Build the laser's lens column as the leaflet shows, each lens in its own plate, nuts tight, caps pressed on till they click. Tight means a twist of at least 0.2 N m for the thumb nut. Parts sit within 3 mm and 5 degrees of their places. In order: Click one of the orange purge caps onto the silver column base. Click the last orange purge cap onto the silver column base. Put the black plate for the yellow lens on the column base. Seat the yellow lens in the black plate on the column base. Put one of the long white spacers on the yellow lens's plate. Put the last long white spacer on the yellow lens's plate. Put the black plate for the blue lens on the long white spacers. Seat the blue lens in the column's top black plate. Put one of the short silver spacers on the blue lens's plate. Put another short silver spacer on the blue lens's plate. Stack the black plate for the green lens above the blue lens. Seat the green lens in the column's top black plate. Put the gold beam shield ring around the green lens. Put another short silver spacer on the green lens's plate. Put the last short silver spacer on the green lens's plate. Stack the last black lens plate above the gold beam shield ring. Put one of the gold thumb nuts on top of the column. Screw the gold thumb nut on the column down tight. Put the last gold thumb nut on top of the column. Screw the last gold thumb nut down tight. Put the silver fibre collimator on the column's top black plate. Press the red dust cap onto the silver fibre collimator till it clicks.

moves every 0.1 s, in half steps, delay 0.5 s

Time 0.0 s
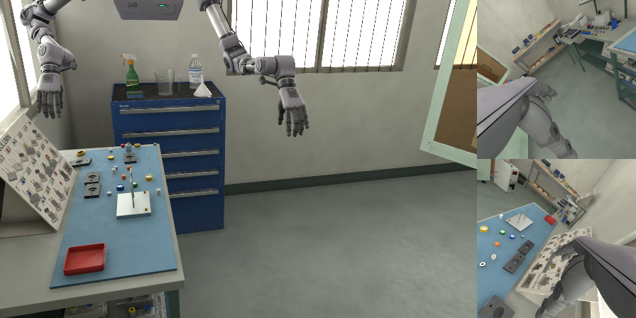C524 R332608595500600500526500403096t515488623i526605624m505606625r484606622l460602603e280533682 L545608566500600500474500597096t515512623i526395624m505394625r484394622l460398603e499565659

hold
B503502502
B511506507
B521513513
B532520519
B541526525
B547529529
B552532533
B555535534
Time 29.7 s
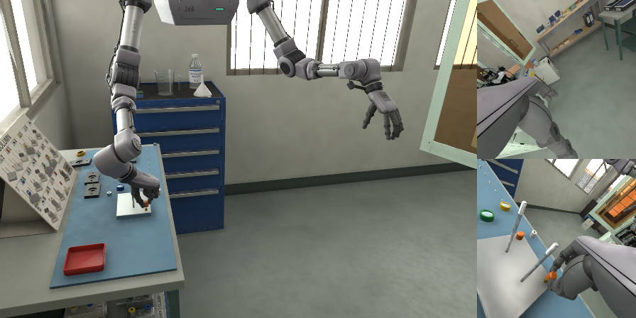C524 R429661518502600503575497566003t515533624i521557625m505545563r488543556l472540551e406569564 L626608563500600500450500587096t515512623i526395624m505394625r484394622l460398603e558565642

R498504501
R497506499
R497508499
R500510500
R500512500
R502512499
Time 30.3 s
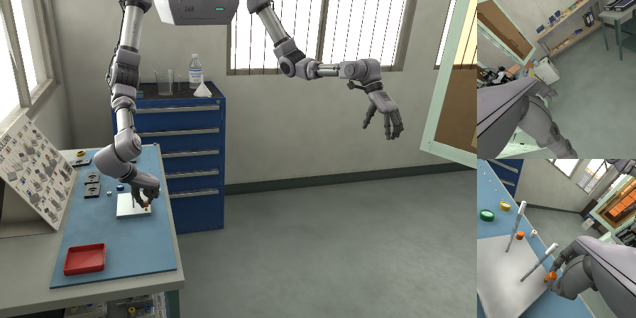C524 R429660519502600502575497566003t515533624i521557625m505545563r488543556l472540551e406570565 L626608563500600500450500587096t515512623i526395624m505394625r484394622l460398603e558565642

R500512500
R501512502
R500510500
R498510501t503516494i499485494
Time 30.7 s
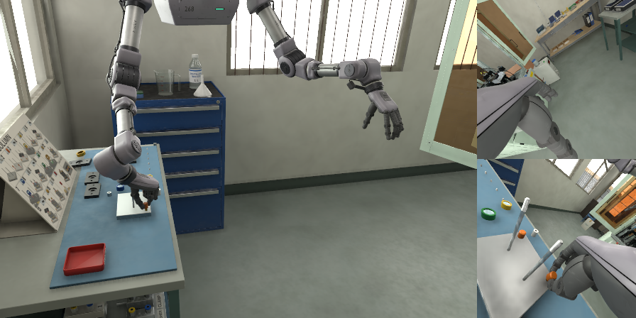C524 R429663519502600502575497566003t515533624i521557625m505545563r488543556l472540551e408569563 L626608564500600500450500587096t515512623i526395624m505394625r484394622l460398603e558565642

R499510503
R501500502
Rt502514496
hold
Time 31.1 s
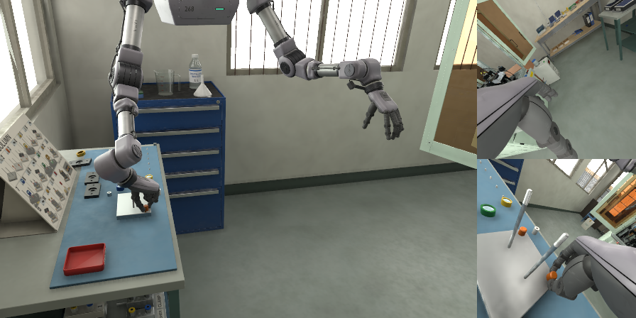C524 R429665518502600502575497566003t515533624i521557625m505545563r488543556l472540551e410568560 L626608563500600500450500587096t515512623i526395624m505394625r484394622l460398603e558565642

hold
hold
hold
Rt503510497i499489496
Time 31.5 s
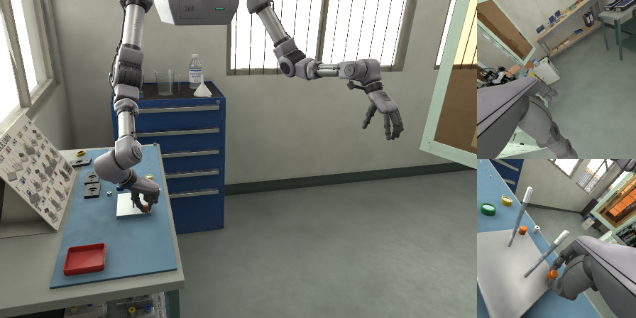C524 R429665518502600502575497566002t515534623i521558625m505545563r488543556l472540551e410568561 L626608564500600500450500587096t515512623i526395624m505394625r484394622l460398603e558565642

R499500503t501503499i500497499
Rt500499500i500501500
hold
R500502500t500499500i500501500
hold
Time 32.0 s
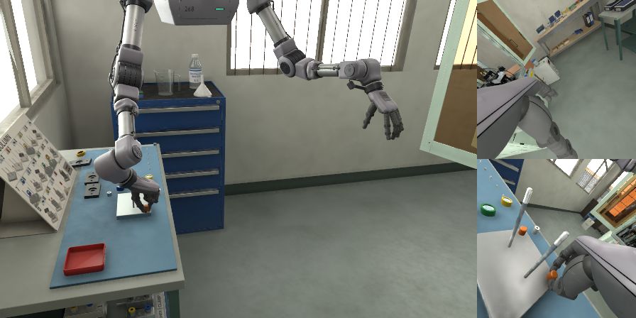C524 R429665518502600503575497566003t514534624i521558625m505545563r488543556l472540551e410568561 L626608563500600500450500587096t515512623i526395624m505394625r484394622l460398603e558565642

Rt500497500i500503500
Rt500496500
Rt500496500
Rt500496500
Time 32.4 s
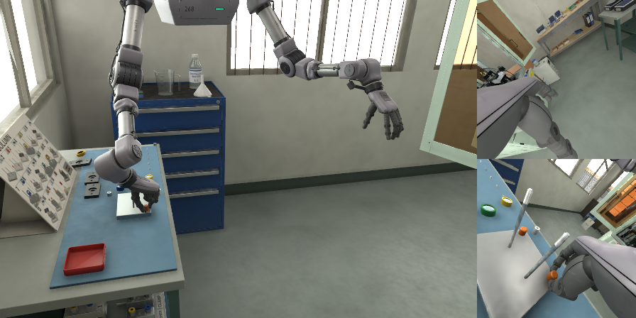C524 R429665518502600502575497566005t514533624i522560625m505545563r488543556l472540551e410568561 L626608563500600500450500587096t515512623i526395624m505394625r484394622l460398603e558565642

Rt500496501
hold
hold
hold
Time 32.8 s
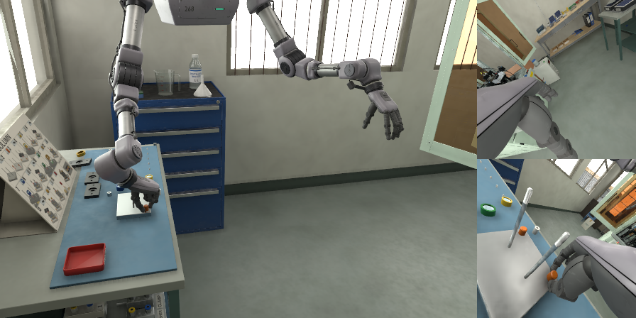C524 R429665519502600502575497566008t514531623i522562625m505545563r488543556l472540551e410568561 L626608563500600500450500587096t515512623i526395624m505394625r484394622l460398603e558565642

R500488500
R500476500
R499472498t501500500i500501500m500499504r500499503l500499503
R499472498500500500500m500498507r500498506l501498505
R499482498i500502500m500499508r500497507l501498506
Rm500500506r500498506l500499505
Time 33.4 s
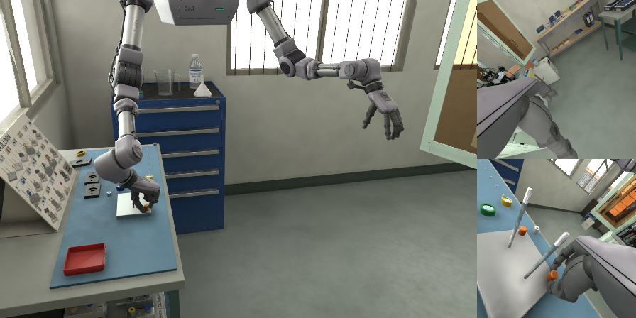C524 R429663519502600502575497566011t514528624i522563625m505545563r488543556l472540551e409568562 L626608563500600500450500587096t515512623i526395624m505394625r484394622l460398603e558565642

Rm500500505r500499504l500499503
Rr500500503l500500502
Rm500500502
Rl500500501
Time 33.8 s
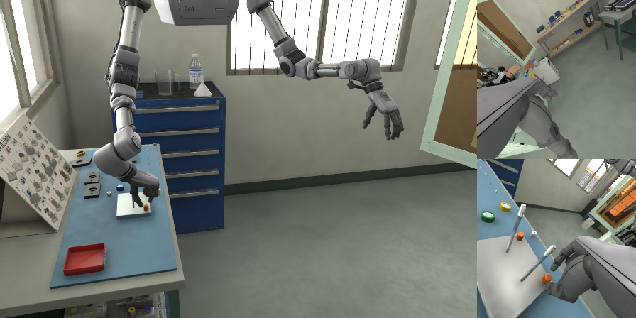C524 R429659518501600502575498566011t515528624i522564625m505543569r489541561l473538556e404570566 L626608563500600500450500587096t515512623i526395624m505394625r484394622l460398603e558565642

hold
hold
Rt500502500i500497500
Rt500503500i500496500
Ri500495500
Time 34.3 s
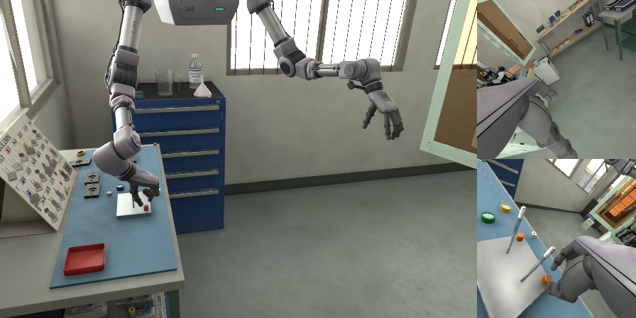C524 R429659518502600502575497566011t515528624i522565625m505543574r489540566l473538560e405570566 L626608563500600500450500587096t515512623i526395624m505394625r484394622l460398603e558565642

Rt500503501i500495500
Rt500503501i500495500
Rt500503500i500495500
Rt500505500i500495500
Rt500506500i500495500
Ri500495500
Rt500505500i500496500
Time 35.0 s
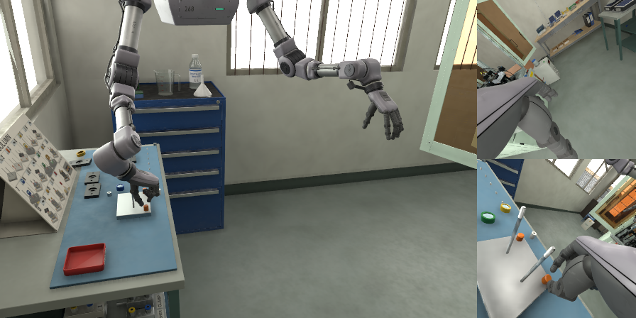C524 R429659518502600502575497566005t515531624i521559626m505543574r489540566l473538560e405570566 L626608563500600500450500587096t515512623i526395624m505394625r484394622l460398603e558565642

Rt500506500
R500504500t500505498i499494498
Rt501511496i499488495m500500498r500500498l500500498
R500502500t502514495i499486494m500500497r500500497
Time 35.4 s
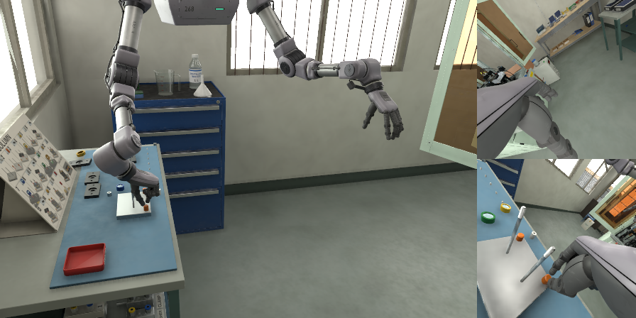C524 R429659518502600502575497566000t515538625i521553626m505543574r489540566l473538560e405570566 L626608563500600500450500587096t515512623i526395624m505394625r484394622l460398603e558565642

R500500500t503518493i499482492m500500497l500500497
Rm500500497r500500497
Rt503516493m500500497r500500497l500500498
R500502500t503504499i500498499m500500497l500500498
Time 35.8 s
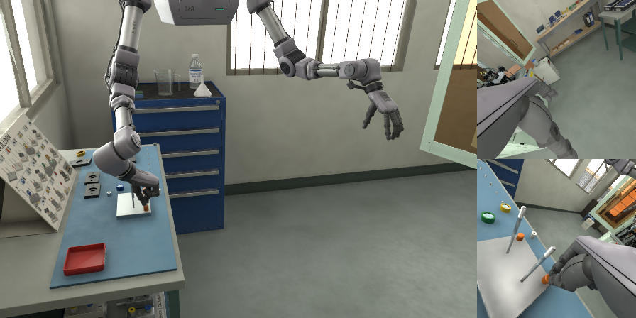C524 R429659518502600502575497566000t514541624i521550625m505543574r489540566l473538559e405570566 L626608563500600500450500587096t515512623i526395624m505394625r484394622l460398603e558565642

R500506500t503502500i500499500m500500499r500501499l500501499
R500508500t504510497i500493497m500500501r500501501
R500510500t504519493i499482492m500500499r500501499l500501499
R500510500t503517494m500500497r500501498l500501498
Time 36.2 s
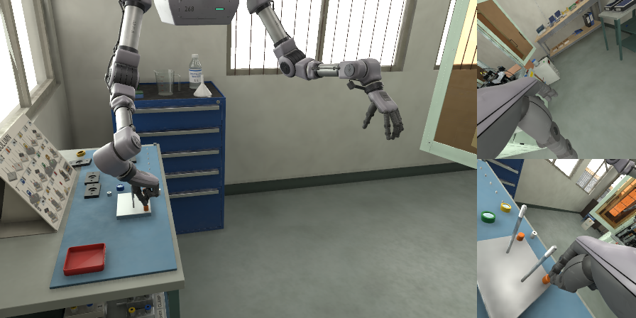C524 R429659518502600502575497566000t512542624i520548625m505544570r489540562l473538556e405570566 L626608563500600500450500587096t515512623i526395624m505394625r484394622l460398603e558565642

R499512503t503510497i499487495
R499514503t503507498i499491496m500500499
R499518503m500500501r500500501l500500501
R499500503m500500502
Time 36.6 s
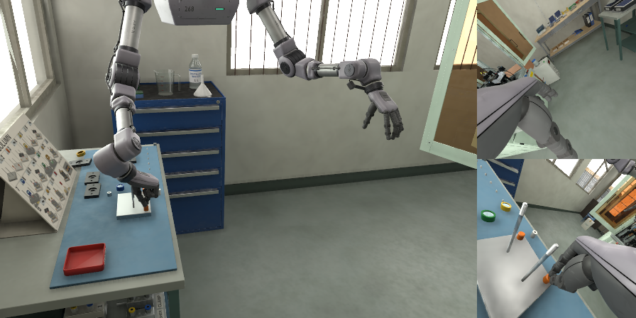C524 R429660518502600502575497566000t513542624i521550625m505544569r489541561l473538555e406569565 L626608563500600500450500587096t515512623i526395624m505394625r484394622l460398603e558565642

hold
R497500499l500499501
Rt503502500i500505502m500500503r500499503l500499502
R500500500m500500504r500499504l500499503
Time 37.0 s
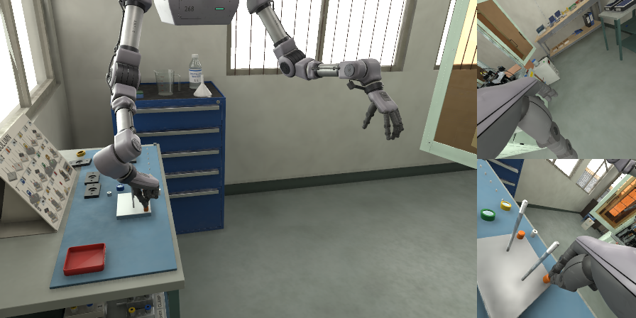C524 R429661518502600503575497566000t512542624i520548625m505544566r488542559l472539553e407569564 L626608563500600500450500587096t515512623i526395624m505394625r484394622l460398603e558565642

Rm500500505r500499504l500499503
R501488502t503501499i500504501
R501462502t503495500i501509502r500500502l500500502
R487436506499498506500t503488500i501515501m500500501
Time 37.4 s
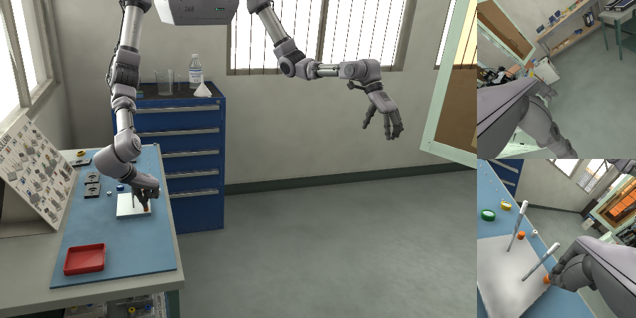C524 R429661518502600502575497566000t511541625i520545624m505543568r488541561l473538555e406569565 L626608563500600500450500587096t515512623i526395624m505394625r484394622l460398603e558565642

R466424514492494517500t503486500i502518502m500500501
R442426524490490525500i502517500r500500501
R420442534489488528500i501507499
R406454535489488528500
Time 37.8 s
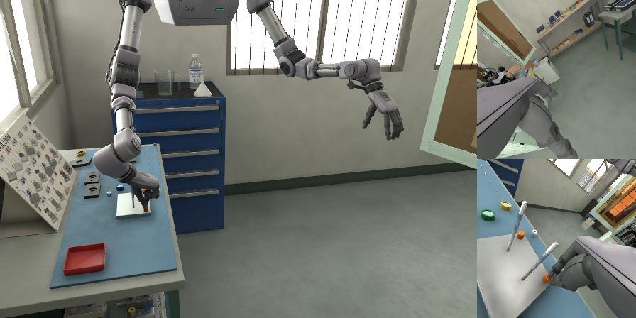C524 R429657518501600502575497566000t512540624i521549625m505543573r489540565l473538558e403570567 L626608564500600500450500587096t515512623i526395624m505394625r484394622l460398603e558565642

R400458539490490530500
R398460538490490530500
R400466537489490528500
R402472535489486528500
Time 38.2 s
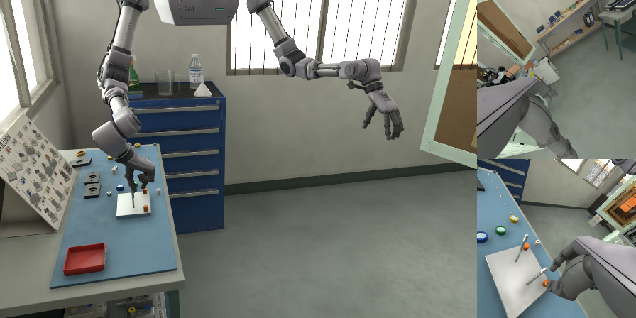C524 R417642522486599495570514570014t515527625i522568626m505543574r489540566l473538559e388571579 L626608563500600500450500587096t515512623i526395624m505394625r484394622l460398603e558565642

R410482533490482530500
R419492529492478529500
R420498531492476529500
R420504531492474529500
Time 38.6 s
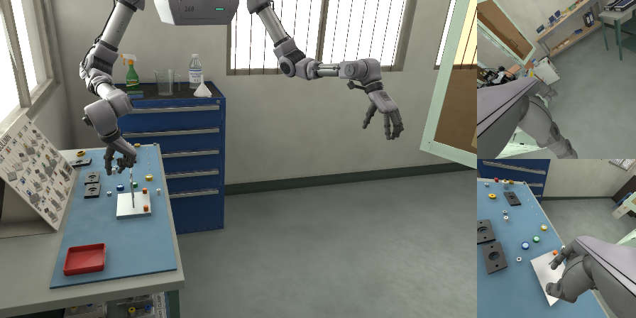C524 R398634529469594486561531573014t515526624i522567626m505543574r489540566l473538559e369563588 L626608563500600500450500587096t515512623i526395624m505394625r484394622l460398603e558565642

R425510528492474529500
R433514528494472528500
R442516524495470527500
R448518523497470525500
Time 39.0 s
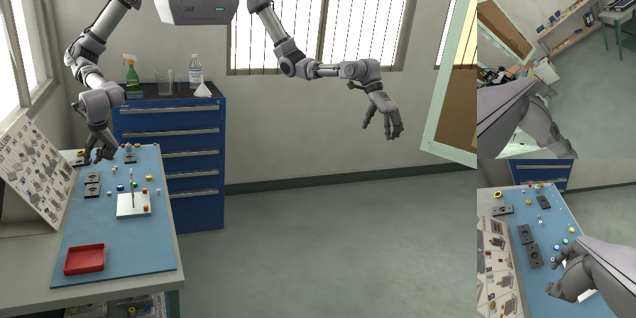C524 R376631536451583472539549578014t515526624i522567626m505543574r489540566l473538559e359557596 L626608563500600500450500587096t515512623i526395624m505394625r484394622l460398603e558565642

R454522521497470525500
R455524523499468524500
R460526523498466523500
R467526523499466522500
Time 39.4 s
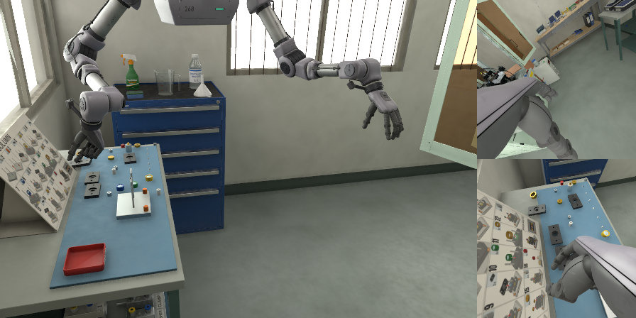C524 R361633541443571458512558581014t515526624i522567626m505543574r489540566l473538559e358556607 L626608563500600500450500587096t515512623i526395624m505394625r484394622l460398603e558565642

R476524522501466521500
R481522522503466520500
R482520521504466518500
R487522520506464517500
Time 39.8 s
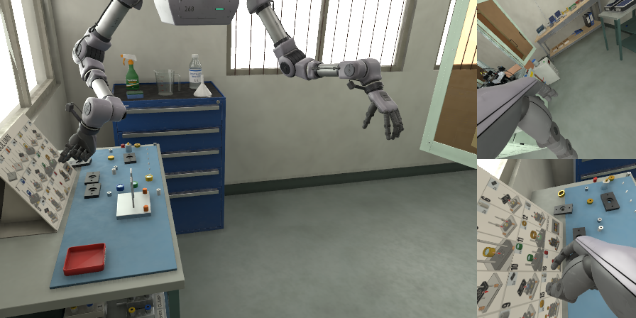C524 R352637545444560443483558579014t515526624i522567626m505543574r489540566l473538559e362558617 L626608563500600500450500587096t515512623i526395624m505394625r484394622l460398603e558565642

R490522522506464517500
R493520523505466516500
R496520524507466515500
R500520526510464512500
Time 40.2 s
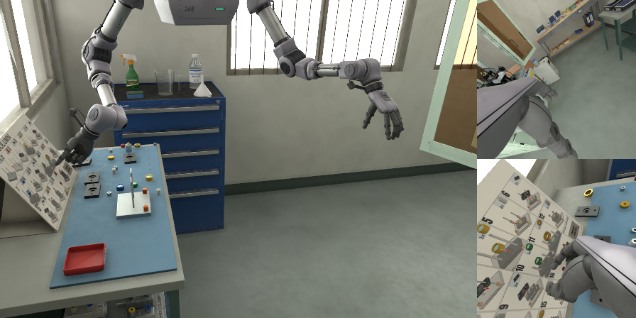C524 R347641548450554433459554574014t515526624i522567626m505543574r489540566l473538559e366559625 L626608563500600500450500587096t515512623i526395624m505394625r484394622l460398603e558565642

R505518527510464512500
R506516529510466512500
R508516528511466514500
R509516530513464513500
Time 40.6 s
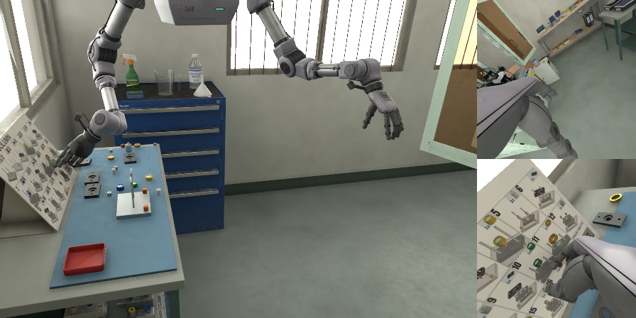C524 R346645552462552424435544562014t515526624i522567626m505543574r489540566l473538559e369559631 L626608563500600500450500587096t515512623i526395624m505394625r484394622l460398603e558565642

R514518538514464510500
R516518544515466509500
R516518549515466509500
R519516549517464508500
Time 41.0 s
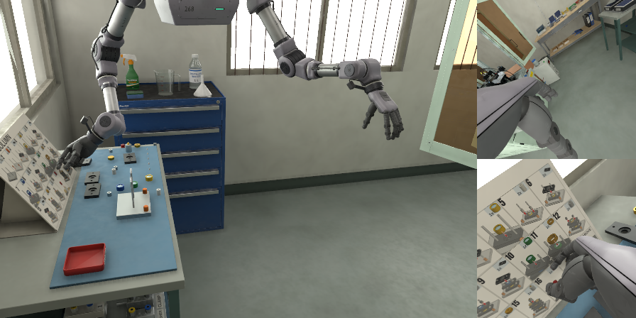C524 R348649559478556420416530544014t515526624i522567626m505543574r489540566l473538559e370557636 L626608563500600500450500587096t515512623i526395624m505394625r484394622l460398603e558565642

R520516551517464508500
R521516548517466508500
R521516548516466511500
R519514545515466509500
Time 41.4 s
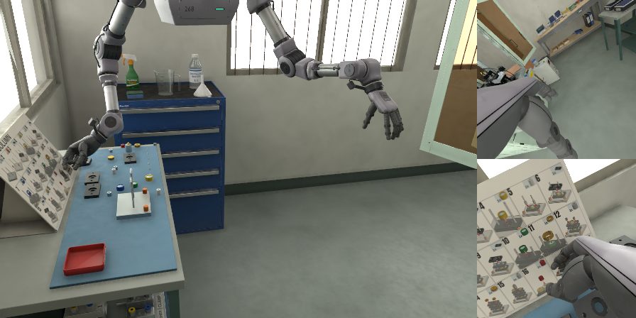C524 R352653568494563423405519524014t515526624i522567626m505543574r489540566l473538559e370555642 L626608563500600500450500587096t515512623i526395624m505394625r484394622l460398603e558565642

R517514542514470508500
R512510530512478504500
R508506516507488503500
hold
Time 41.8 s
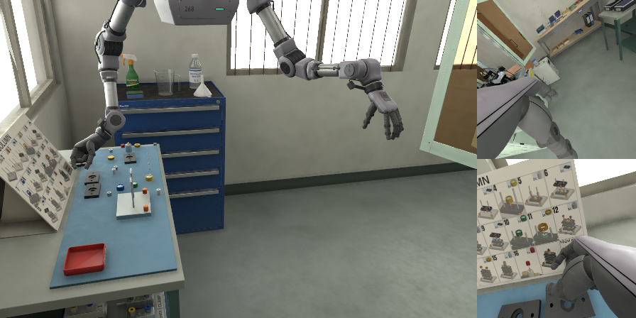C524 R356657577506571430401512504014t515526624i522567626m505543574r489540566l473538559e370552646 L626608563500600500450500587096t515512623i526395624m505394625r484394622l460398603e558565642

hold
hold
hold
R501506497t500497500i500502500
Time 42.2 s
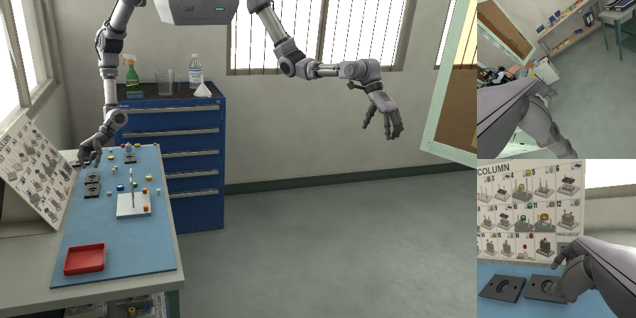C524 R360660586514578440401507485014t515526624i522567626m505543574r489540566l473538559e370550648 L626608564500600500450500587096t515512623i526395624m505394625r484394622l460398603e558565642

R501512494t500494500i501506500
R501516494t500491500i501509500
R500516496t500489500i501511500
R501516494t500488500i501511500
R501518494t500489500i501510500
